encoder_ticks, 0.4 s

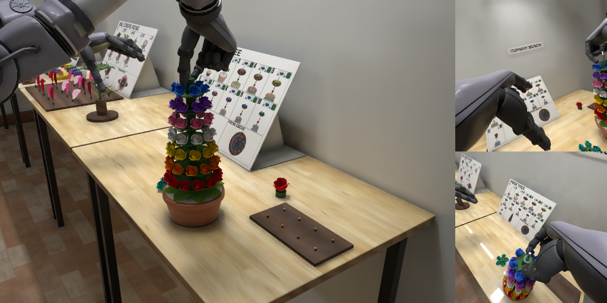R joints 13 0 110 28 -96 -3, 491 -171 296, -21 30 -93, 93 36 -9, 12, tips 15 27 124, 22 66 125, 5 43 72, -11 40 64, -27 38 58. L joints -15 -7 117 43 -41 -30, 462 115 257, 45 -49 -75, -82 11 -56, 96, tips 15 12 123, 26 -105 124, 5 -106 125, -16 -106 122, -40 -102 103. Torso joints 587. Base. Camera 113 -833 468, 52 76 -39, 82 -57 0
2198,2052,3301,2364,954,2011,12,15,27,124,22,66,125,5,43,72,-11,40,64,-27,38,58,1873,1967,3382,2541,1581,1708,96,15,12,123,26,-105,124,5,-106,125,-16,-106,122,-40,-102,103,587,0,0,2048

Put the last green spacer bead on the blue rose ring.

2216,2051,3325,2364,917,2023,6,16,32,123,22,62,124,5,43,72,-11,41,64,-27,38,57,1873,1967,3382,2541,1581,1708,96,15,12,123,26,-105,124,5,-106,125,-16,-106,122,-40,-102,103,587,0,0,2048
